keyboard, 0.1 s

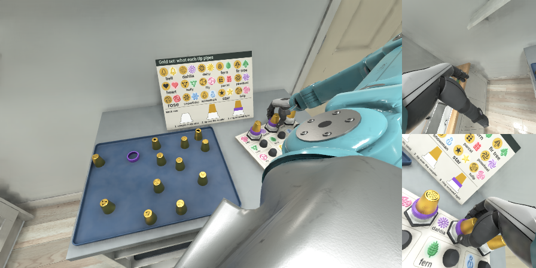R 316 521 583, 0 100 0, -28 0 96, 38, tips 15 19 124, 22 73 125, 4 72 126. L -506 -22 29, 0 100 0, 79 0 -62, 96, tips 15 12 123, 21 -106 124, 4 -106 125. Base. Head -52 46. Camera 1404, 0 72 69, 100 0 0

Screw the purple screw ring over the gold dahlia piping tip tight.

R> e4 x15
